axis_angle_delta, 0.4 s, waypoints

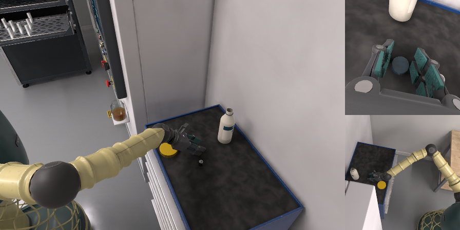R 983 -292 994, 76 -6 -64, -8 -100 0, 45. Camera 621 -946 1888, 25 69 -68, 93 -36 -2

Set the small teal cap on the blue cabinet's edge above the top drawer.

position: 0.0 -0.1 0.6; rotation: -0.47 -0.88 -0.07 0.4; gripper: 2.4
